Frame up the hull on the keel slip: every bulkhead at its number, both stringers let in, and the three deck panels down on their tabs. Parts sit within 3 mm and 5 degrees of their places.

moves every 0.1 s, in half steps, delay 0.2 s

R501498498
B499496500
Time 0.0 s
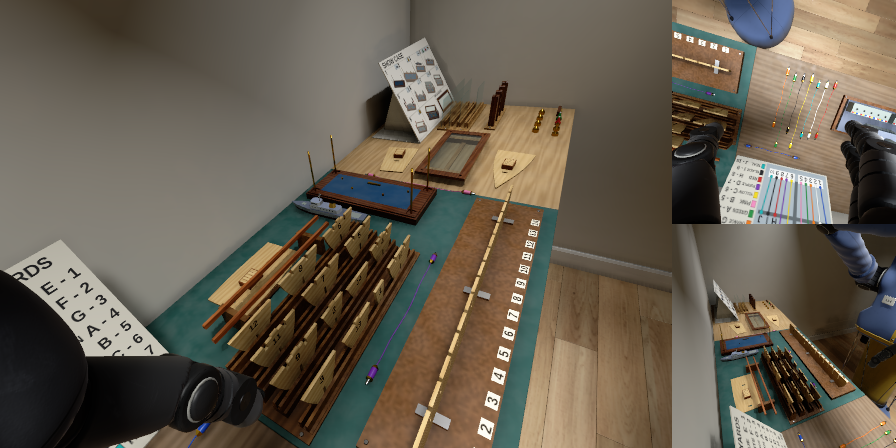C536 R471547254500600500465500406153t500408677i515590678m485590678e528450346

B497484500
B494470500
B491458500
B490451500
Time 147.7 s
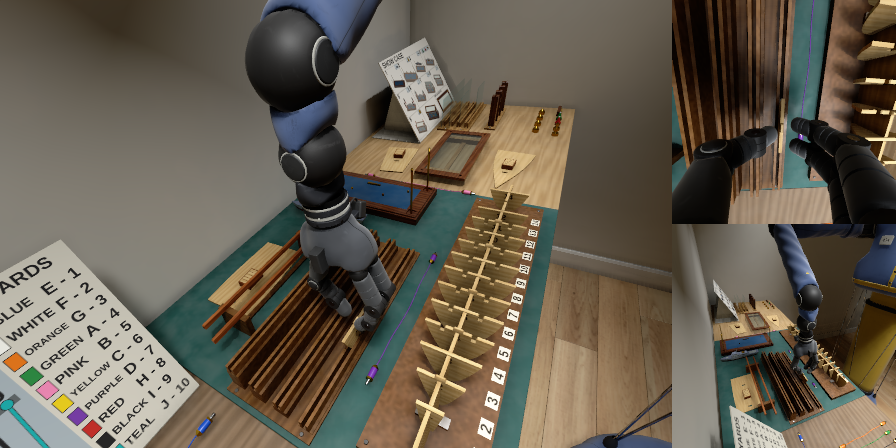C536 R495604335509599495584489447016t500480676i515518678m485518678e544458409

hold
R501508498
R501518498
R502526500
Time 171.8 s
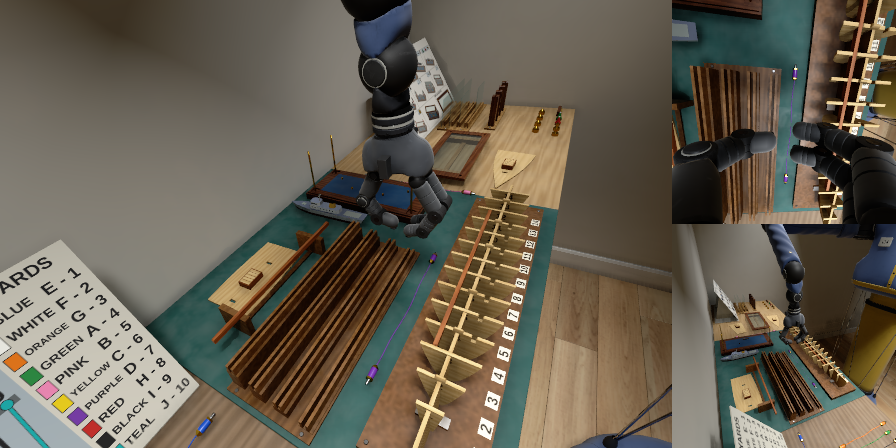C536 R516590367507600495585491447017t500480658i515519660m485519660e571450444

R394494539e464500464
R402494537
R413496532
R424494527
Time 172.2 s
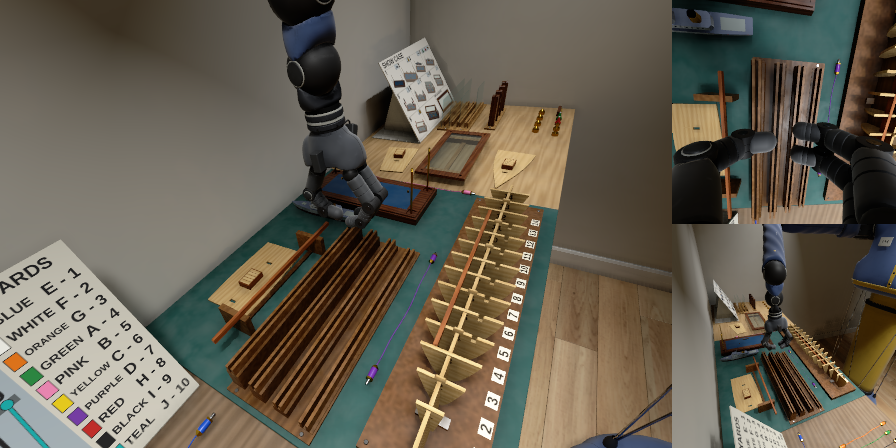C536 R492589376508600495585491447017t500480658i515519660m485518660e563449436

R434494525
R443496520
R453496518
R466496511
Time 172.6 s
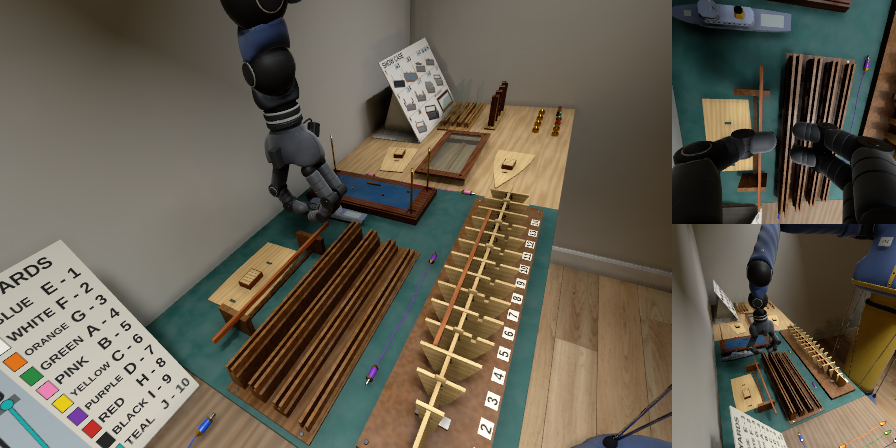C536 R476589382508600495585491447017t500480658i515519660m485518660e557450429

R477496508
R488496503
hold
hold
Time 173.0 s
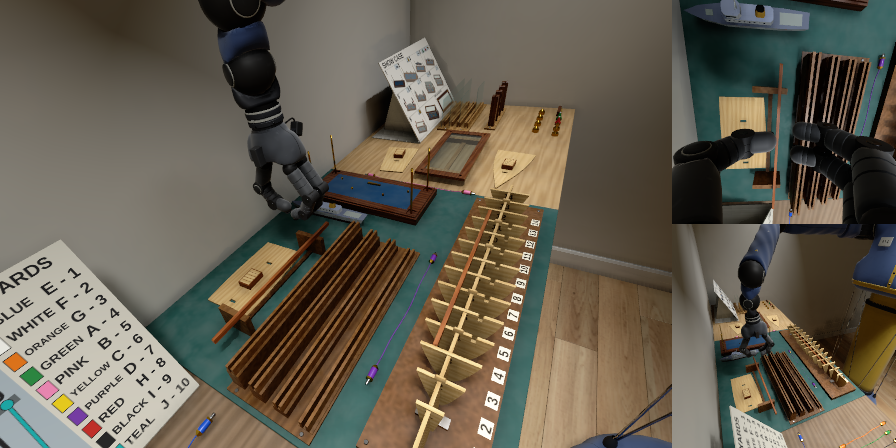C536 R469588385507600495585491447017t500480658i515519660m485518660e554451425

hold
hold
R494508485
R484518471
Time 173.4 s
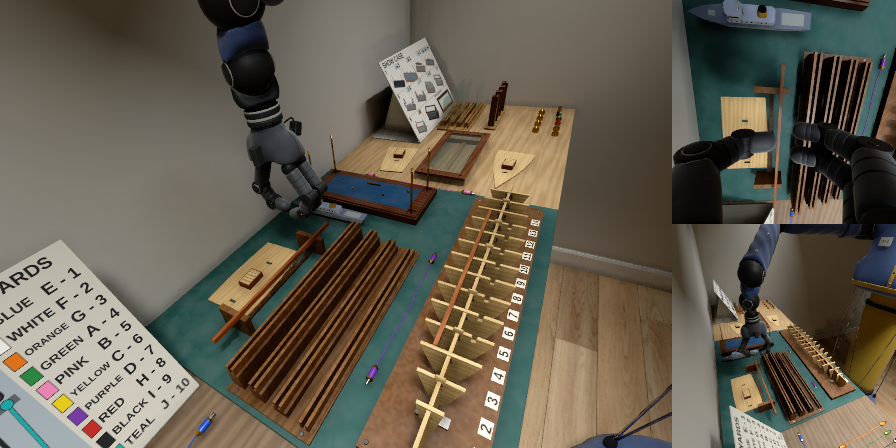C536 R469588385507600495585492447017t500480658i515519660m485518660e553451424

R477530458
R472536453
R472542447
R473544449500500500500
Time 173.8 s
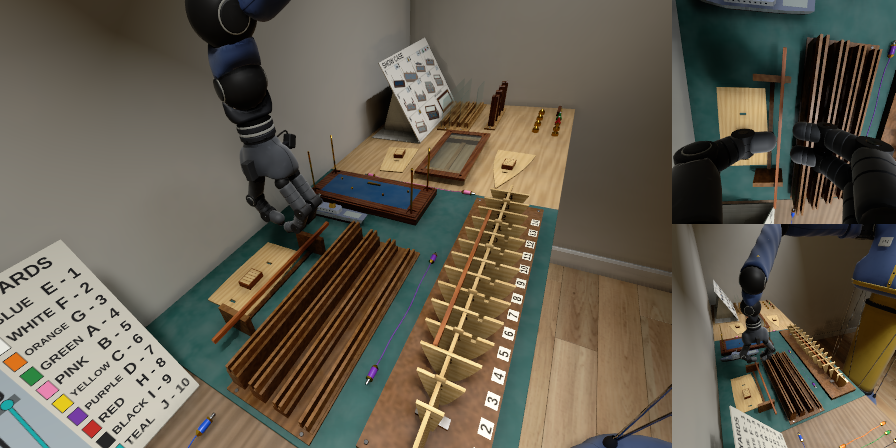C536 R465593379507600495585491447017t500480658i515519660m485518660e550454419

R478546462
R485548475
R492542485
R498536492
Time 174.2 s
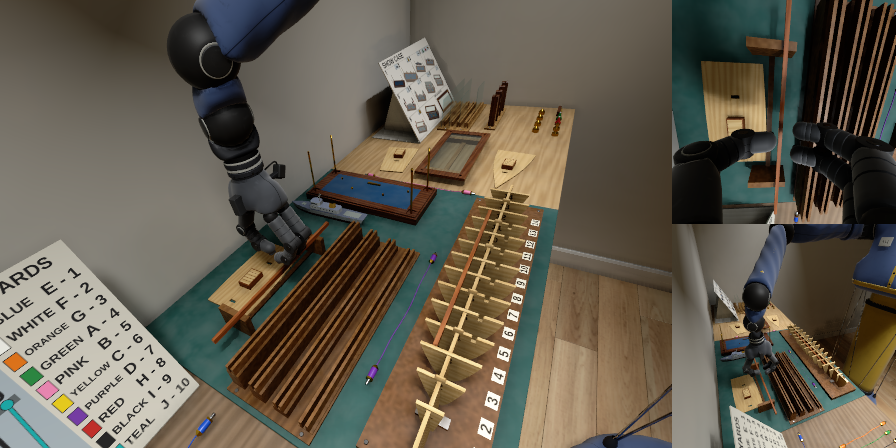C536 R459604371508600495584491447017t500480658i515519660m485518660e544463408

R500526498
R501520498
R501510498
hold
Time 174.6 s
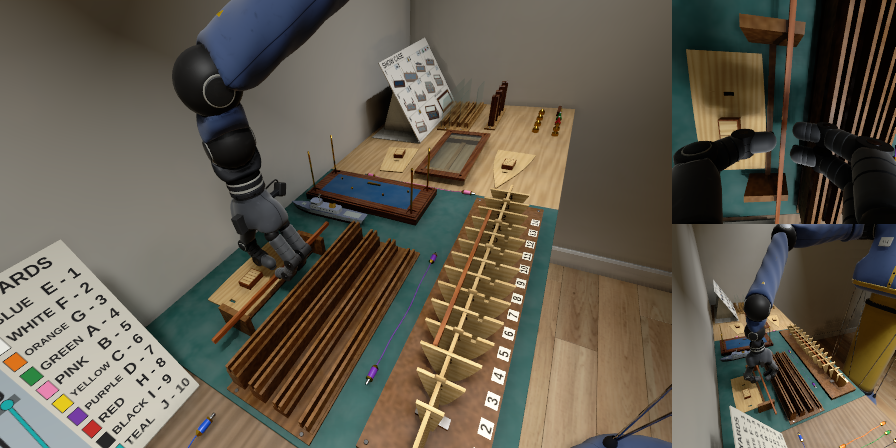C536 R458611369508600495585491447017t500480658i515519660m485518660e543469403

hold
hold
R501496498
hold
hold
R502496500
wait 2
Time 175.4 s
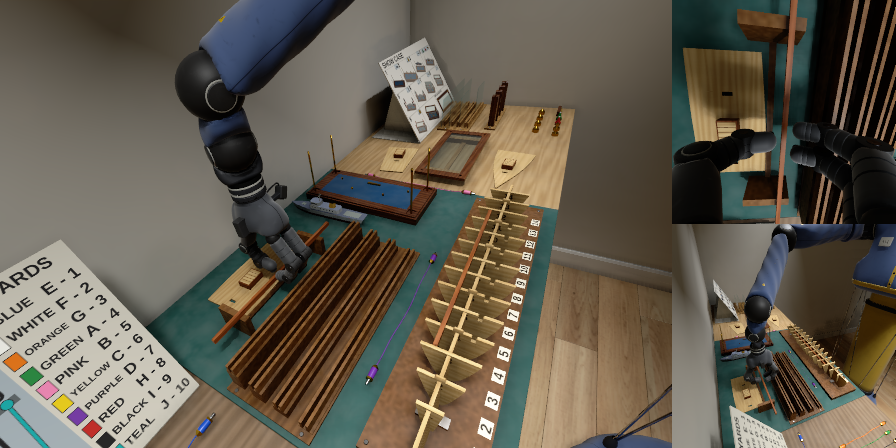C536 R458612369507600495585491447017t500480658i515519660m485518660e543470403

hold
Rt500505500i500495500m500495500
hold
Ri500495500
Rt500504500i500495500m500495500
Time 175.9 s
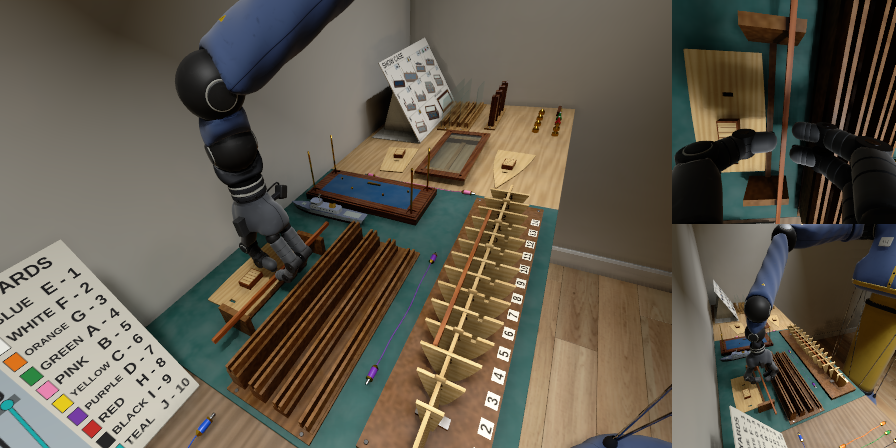C536 R458612369507600495585491447013t500482658i515517660m485517660e543470403

Ri500495500m500495500
Rt500503500i500495500m500495500
Rt500504500i500495500m500495500
Rt500504500i500496500
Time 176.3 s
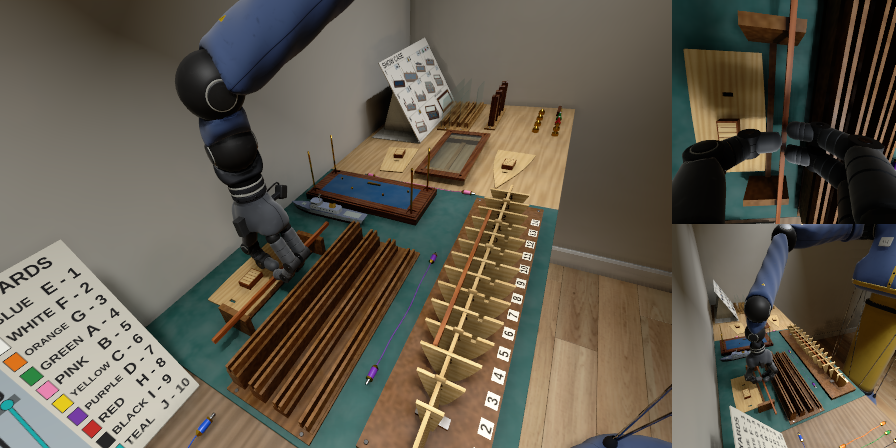C536 R459612369507600495585491447002t500486659i515511660m485511660e543470403

R501488498t500500499i500499499m500500499
R501476498t500502497i500498498m500498498
R501458498
R505440497t500504498i500497499m500497499
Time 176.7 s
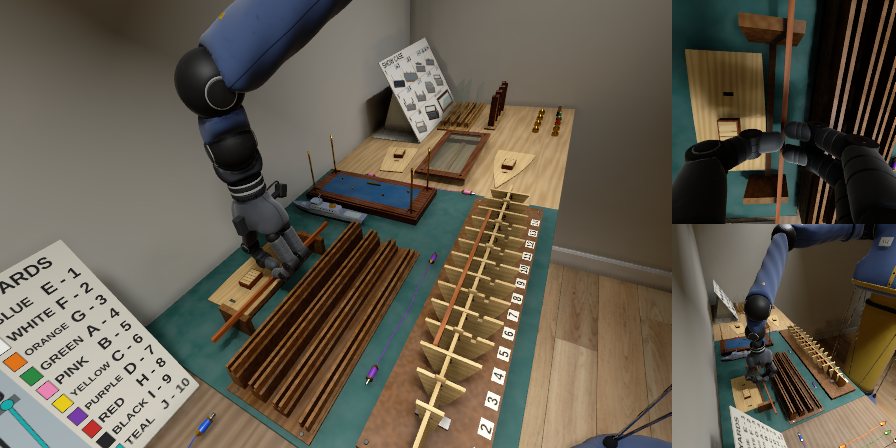C536 R458611369507600495585491447000t500487659i515509660m485509660e543470403

R527432491502500500500i500497499
R558436484502500501500t500505497i500496498m500496498
R592458479t500505497
R614480476500500502500e547480573
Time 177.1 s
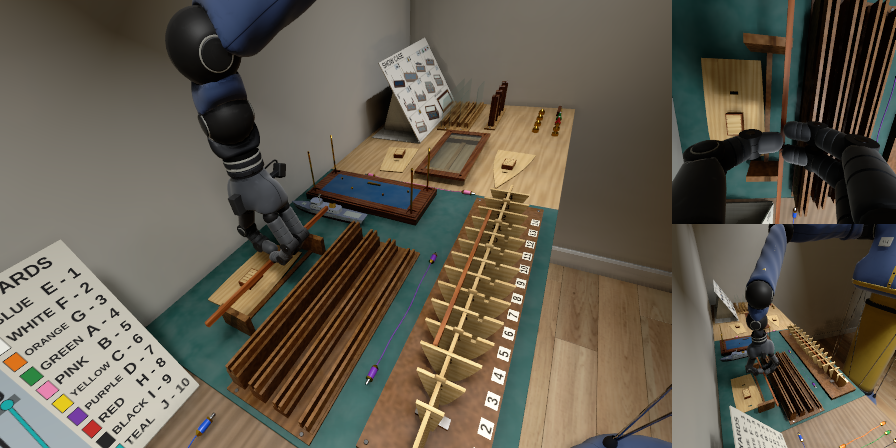C536 R462599368506600496585492447000t500487659i515509660m485509660e544462409

R625494471
R627496470500500500500
R626498468500500500500
R626500468502500500500e538504544
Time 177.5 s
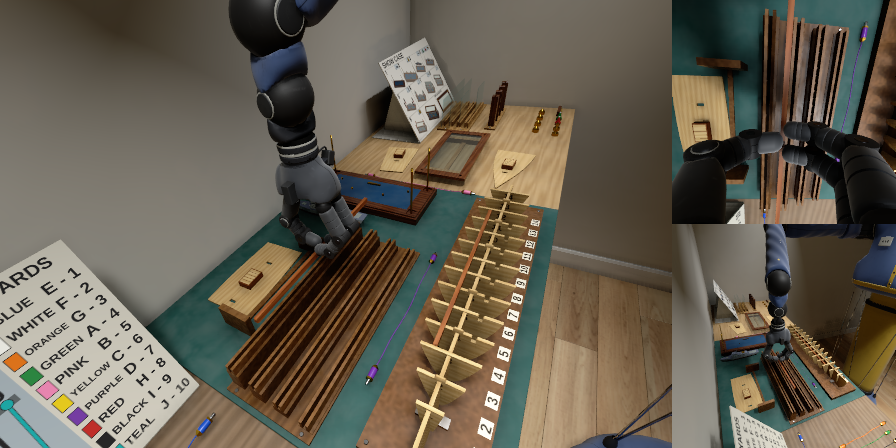C536 R486595364504600497585495447000t500487659i515509660m485509660e554456425

R628500468502500500500e537506540
R626500468500500500500e536508538
R625500471500500500500e536510536
R619498472502500500500e530514530
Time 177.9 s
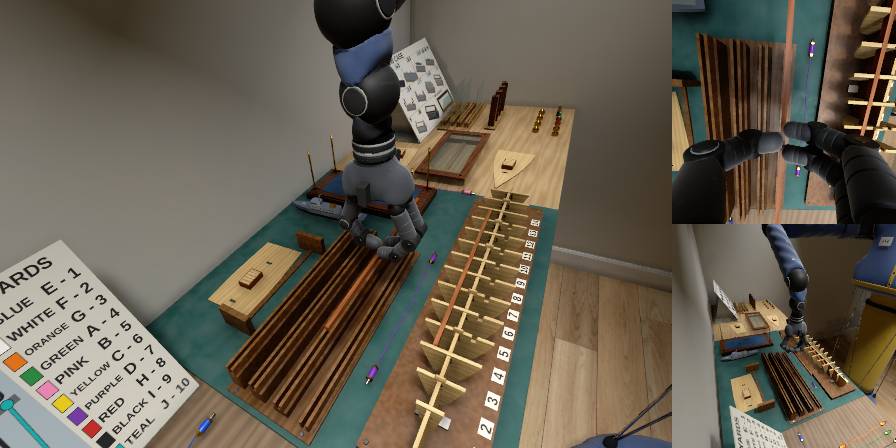C536 R516595357502600498585498447000t500487659i515509660m485509660e565457438

R609498475502500500500e524512523
R599498475502500500500e519510518
R587498478e516512513
R578500481500500500500e516512513
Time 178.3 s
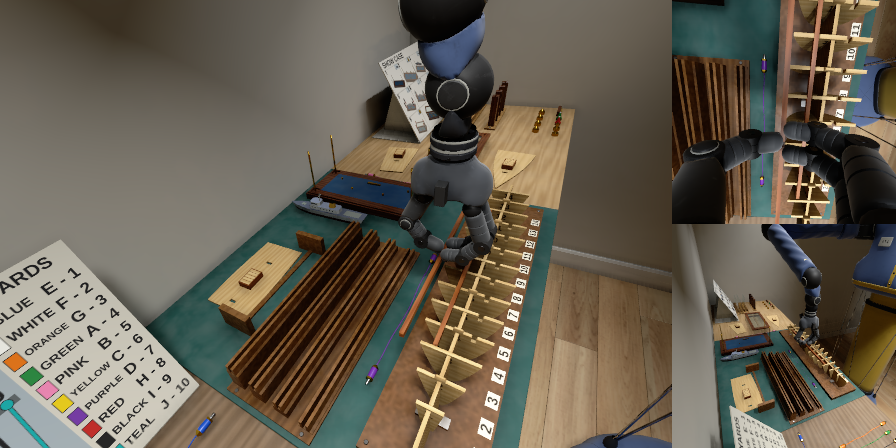C536 R536595353501600499585499447000t500487659i515509660m485509660e569459442

R564506484
R549516488
R532524490
R515526494
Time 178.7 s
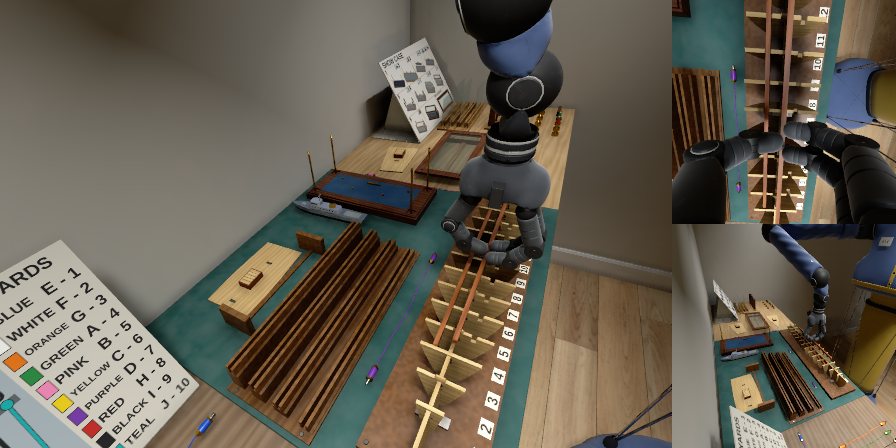C536 R552596350500600500585500447000t500487659i515509660m485509660e572461444

R505518497
hold
hold
hold
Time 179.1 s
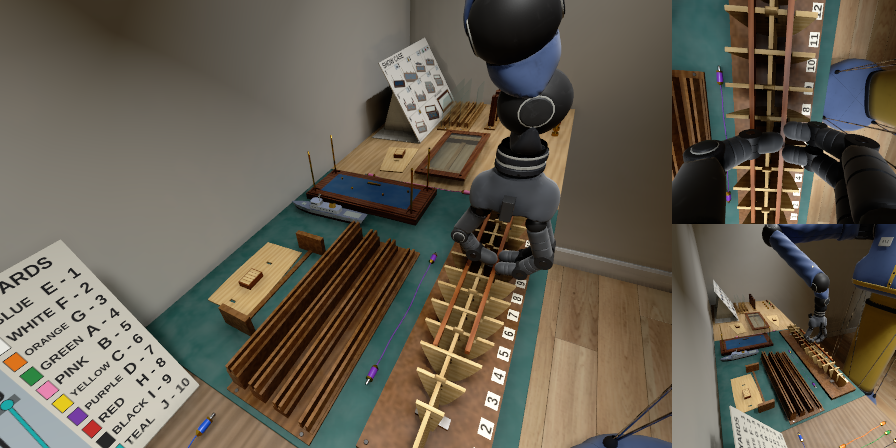C536 R554601349501600499585499447000t500487659i515509660m485509660e572466444

R503502497
R505506497
R503508497
R501506498
R501506498
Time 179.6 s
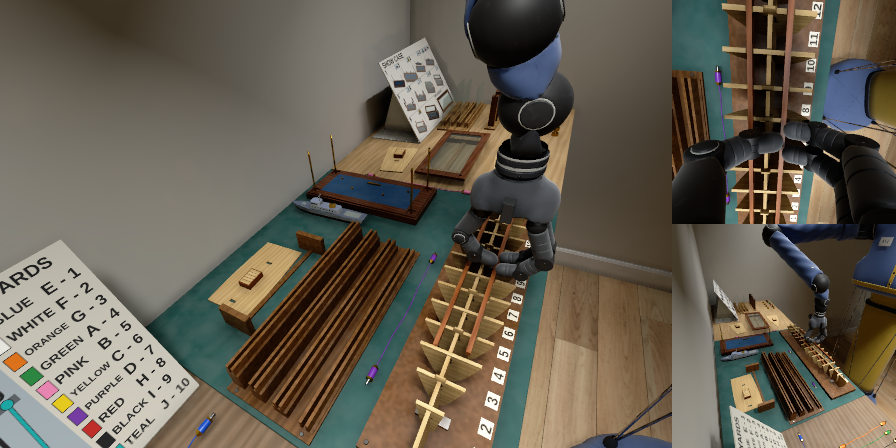C536 R555602349501600499585499447000t500487659i515509660m485509660e573467444

R501506498
hold
hold
hold
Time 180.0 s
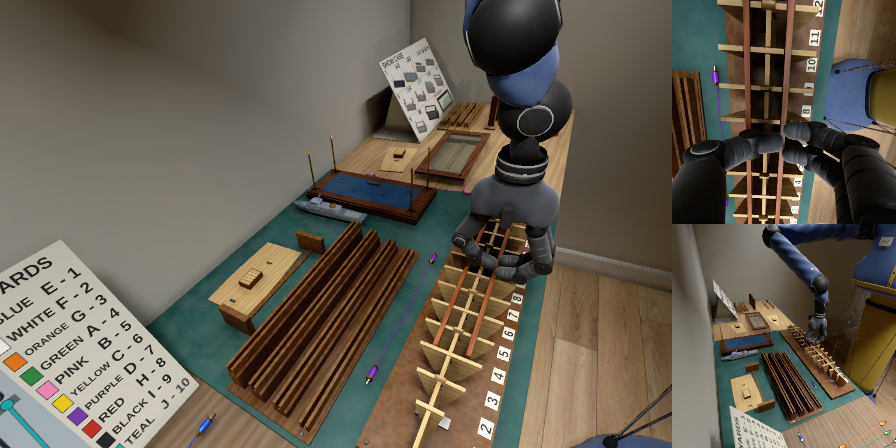C536 R555604349501600499585499447000t500487659i515509660m485509660e573468443

Rt500503499i500498499m500498499
Rt500499500i500499500m500499500
Rt500498500i500502500m500502500
Rt500497500i500503500m500503500
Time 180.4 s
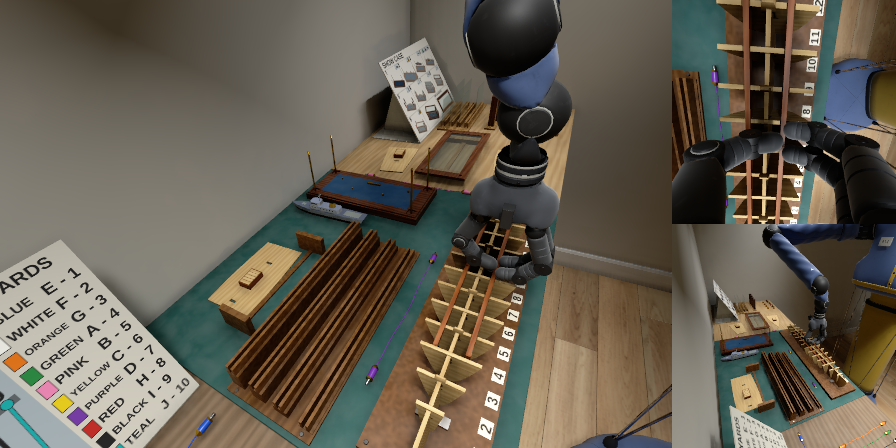C536 R555604349500600499585499447000t500487659i515509660m485509660e573468443

Rt500494500i500508500m500508500
Rt500494500i500509500m500509500
Rm500507500
hold
